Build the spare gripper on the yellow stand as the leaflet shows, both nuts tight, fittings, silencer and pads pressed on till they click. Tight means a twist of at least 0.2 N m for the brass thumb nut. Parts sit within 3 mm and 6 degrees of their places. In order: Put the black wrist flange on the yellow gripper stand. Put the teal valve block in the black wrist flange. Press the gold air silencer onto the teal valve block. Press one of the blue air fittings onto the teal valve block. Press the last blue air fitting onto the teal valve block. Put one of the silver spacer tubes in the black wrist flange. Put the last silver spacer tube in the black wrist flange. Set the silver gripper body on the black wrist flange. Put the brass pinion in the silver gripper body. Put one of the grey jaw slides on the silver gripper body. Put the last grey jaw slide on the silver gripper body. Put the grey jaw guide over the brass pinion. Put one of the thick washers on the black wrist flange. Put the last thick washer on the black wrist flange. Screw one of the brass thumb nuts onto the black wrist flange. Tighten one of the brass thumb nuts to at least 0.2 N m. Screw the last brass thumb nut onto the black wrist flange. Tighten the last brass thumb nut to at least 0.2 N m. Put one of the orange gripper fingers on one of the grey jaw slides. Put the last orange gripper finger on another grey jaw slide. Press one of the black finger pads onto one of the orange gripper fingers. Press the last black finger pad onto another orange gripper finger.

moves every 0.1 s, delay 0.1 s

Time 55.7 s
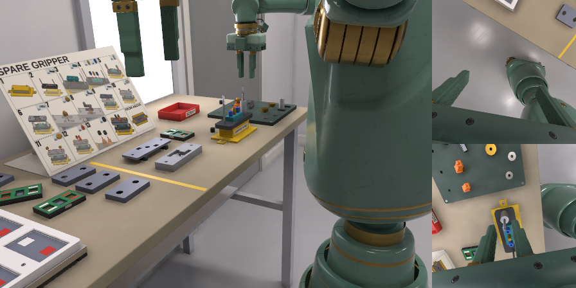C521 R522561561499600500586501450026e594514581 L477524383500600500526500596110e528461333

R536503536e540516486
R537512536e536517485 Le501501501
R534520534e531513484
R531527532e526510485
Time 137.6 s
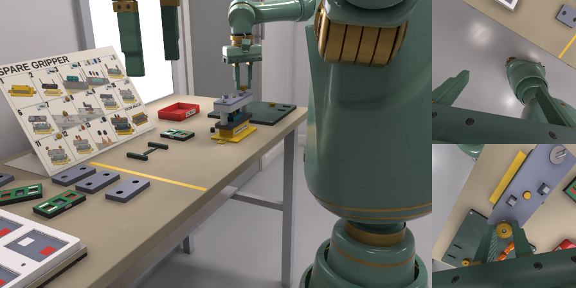C521 R517573555500600499402500482025e584516583 L477524383500600500526500596110e529461333

R500501501500558500500
R500501500500558500500
R500502500500559500500
R500502500499554500500
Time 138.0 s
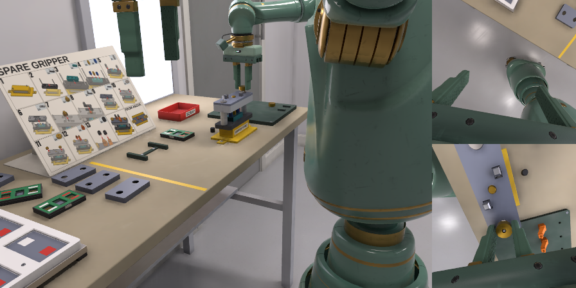C521 R517573555499600500424500565025e584516583 L477524383500600500526500596110e529461333

R501502500499533500500
R501502500500511500500
hold
hold
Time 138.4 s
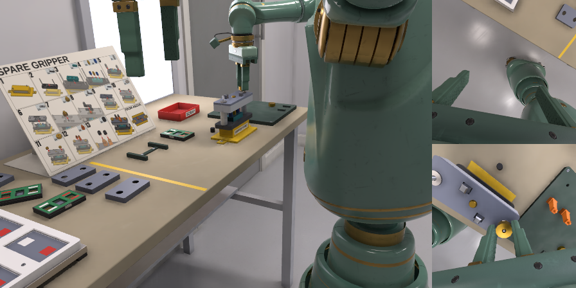C521 R517573555499600500467500594025e584517583 L477524383500600500526500596110e529461333

R500500500500500500500
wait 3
R500500500500500500515
R500500500500500500509
hold
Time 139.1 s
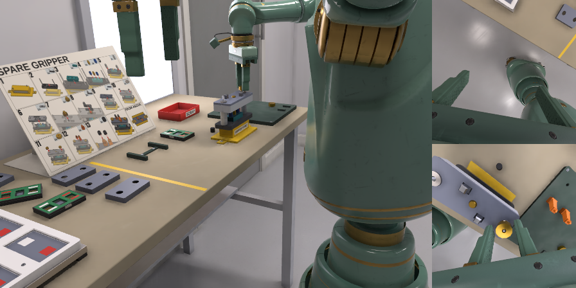C521 R517573555499600500467500594038e584517583 L477524383500600500526500596110e529461333

hold
R501499500500498500500
R501500500500481500500
R501500500500460500500
